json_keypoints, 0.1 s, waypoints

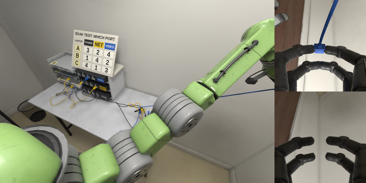R 510 -411 1201, 50 -35 -79, 57 82 0, 20, tips 18 -18 131, 18 18 130, -18 18 131, -18 -18 131. L 625 -314 1342, 27 -74 -62, 94 34 0, 14, tips 18 13 130, 18 -17 130, -18 -5 131, -18 5 131. Base. Head 25 41. Camera 111 34 1600, 68 32 -66, 42 -91 0
{"right": {"points": [449.5, -368.8, 1296.1, 498.3, -427.9, 1201.5, 521.4, -394.8, 1201.4], "thumb": [18.4, -17.9, 130.7], "index": [18.4, 18.5, 130.2], "middle": [-18.4, 17.7, 130.9], "ring": [-18.4, -18.2, 130.6]}, "left": {"points": [592.5, -225.6, 1415.8, 641.0, -308.5, 1341.9, 608.8, -320.3, 1341.9], "thumb": [18.1, 13.2, 129.8], "index": [18.4, -17.1, 130.3], "middle": [-18.4, -4.9, 131.2], "ring": [-18.4, 4.9, 130.9]}, "base": [0.0, 0.0, 0.000], "head": [0.434, 0.721]}

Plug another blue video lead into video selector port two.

{"right": {"points": [449.5, -369.7, 1295.8, 498.2, -428.9, 1201.2, 521.6, -395.5, 1201.1], "index": [18.4, 18.6, 130.3], "middle": [-18.4, 17.6, 131.0], "ring": [-18.4, -18.8, 130.5]}, "left": {"points": [591.1, -249.3, 1388.6, 634.4, -334.2, 1315.0, 615.7, -341.4, 1315.0], "thumb": [18.3, 1.1, 122.3], "index": [22.4, 2.9, 118.4], "middle": [-18.4, 16.9, 114.9], "ring": [-18.4, -16.1, 115.1]}, "base": [0.0, 0.2, 0.000], "head": [0.420, 0.723]}
